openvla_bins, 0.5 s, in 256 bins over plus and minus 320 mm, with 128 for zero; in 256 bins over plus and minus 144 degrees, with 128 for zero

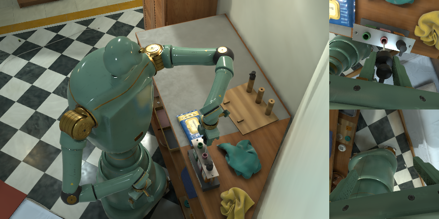R -111 423 1768, 1 61 79, -63 62 -46, 110. L 185 132 1593, 2 61 79, 32 75 -58, 31. Base. Camera 2423, -2 -61 -79

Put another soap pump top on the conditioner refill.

128 128 128 128 128 128 255 128 143 148 128 128 129 1 128 128 128
